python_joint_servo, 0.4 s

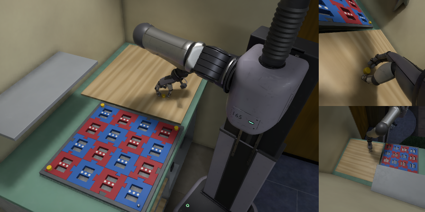R joints 130 83 -84 117 -51 84 28, -64 -445 847, 8 -2 -100, 47 -88 5, 30, tips 13 18 105, 20 61 105, 5 60 105, -8 34 55. Torso joints 839. Base. Camera 662 146 1655, -55 -47 -69, -65 76 0
arm.servo_j([2.261, 1.443, -1.471, 2.038, -0.894, 1.461, 0.488])
arm.gripper.move(0.030)
arm.move_thumb(0.013, 0.018, 0.105)
arm.move_index(0.020, 0.061, 0.105)
arm.move_middle(0.005, 0.060, 0.105)
arm.move_ring(-0.008, 0.034, 0.055)
torso.move(0.839)
base.move(0.000, 0.000, 0.000)

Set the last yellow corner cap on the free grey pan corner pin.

arm.servo_j([2.262, 1.453, -1.467, 2.027, -0.893, 1.455, 0.485])
arm.gripper.move(0.013)
arm.move_thumb(0.013, 0.026, 0.105)
arm.move_index(0.020, 0.054, 0.105)
arm.move_middle(0.005, 0.054, 0.105)
